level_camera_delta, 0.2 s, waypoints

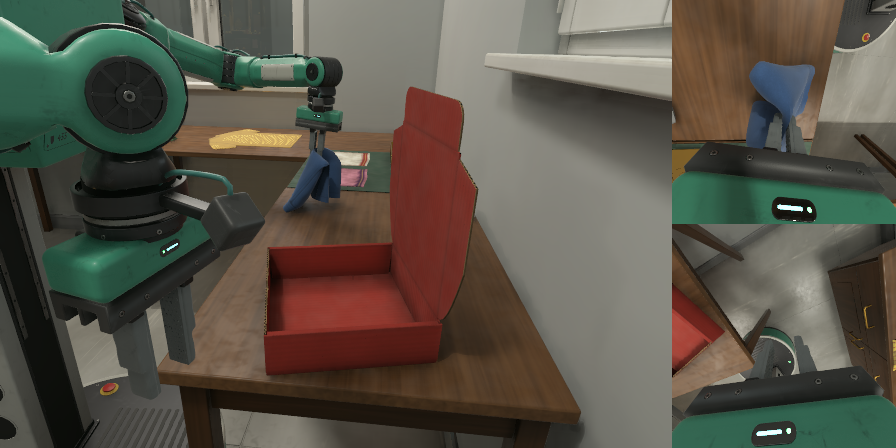R -132 234 266, 1 100 0, -35 0 -94, 30. L -48 263 1093, -9 100 2, -97 -10 22, 7. Base. Camera 404, 1 39 92, 100 -2 0

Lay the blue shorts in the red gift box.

R500500500 L501477497498506493497 B500500500
